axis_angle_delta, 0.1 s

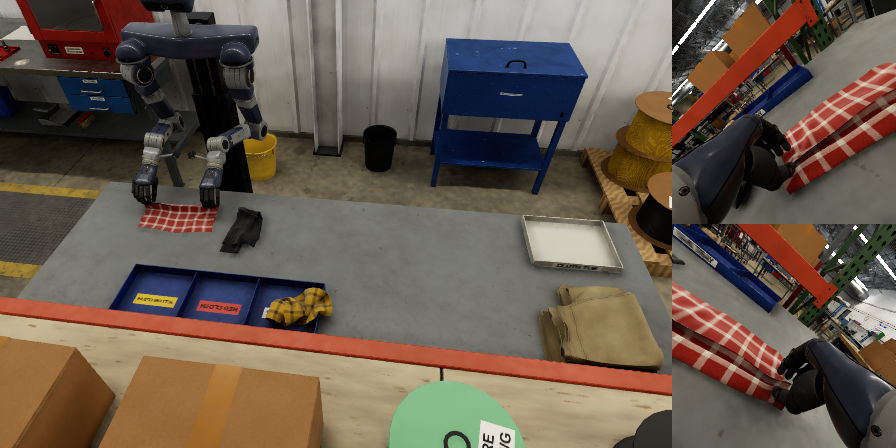R 460 -102 40, 34 0 -94, 94 -1 34, 19, tips 15 32 124, 21 66 125, 4 66 125, -12 64 122, -28 67 109. L 460 133 39, 33 0 -94, -94 0 -33, 17, tips 15 -33 123, 21 -65 125, 4 -64 125, -12 -64 121, -28 -65 110. Base. Camera 1684 790 1183, -71 -9 -70, -11 99 -2

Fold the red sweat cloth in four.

right position: 1.0 0.0 1.3; rotation: -0.02 1.00 0.00 5.5; gripper: 4.5; thumb: 0.0 -1.4 0.0; index: 0.0 0.9 0.0; middle: 0.0 0.9 0.0; ring: 0.0 1.1 0.0; little: 0.1 1.0 0.0
left position: 1.1 -0.1 1.4; rotation: 0.11 0.99 -0.10 5.2; gripper: 4.5; thumb: 0.0 1.5 0.1; index: 0.0 -1.0 0.0; middle: 0.0 -1.2 0.0; ring: 0.0 -1.1 0.0; little: 0.1 -1.0 0.0
base: 0.0 0.0 0.0
